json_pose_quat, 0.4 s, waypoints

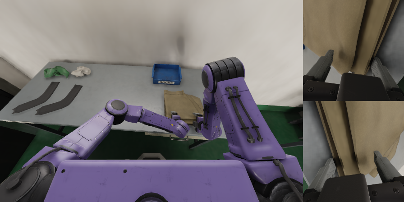R 398 -314 846, 60 -2 -80, 80 -2 60, 88. L 410 -155 846, 61 -1 -80, -79 2 -61, 87. Base. Head 0 57. Camera 119 0 1541, 54 0 -84, 0 -100 0
{"right": {"position": [0.398, -0.314, 0.846], "rotation": [0.227, 0.679, 0.662, 0.221], "gripper": 0.088}, "left": {"position": [0.410, -0.155, 0.846], "rotation": [0.224, -0.662, 0.678, -0.229], "gripper": 0.087}, "base": [0.000, 0.000, 0.000], "head": [0.000, 1.000]}

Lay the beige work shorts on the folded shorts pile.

{"right": {"position": [0.415, -0.315, 0.846], "rotation": [0.228, 0.679, 0.662, 0.222]}, "left": {"position": [0.423, -0.155, 0.848], "rotation": [0.224, -0.662, 0.678, -0.230]}}
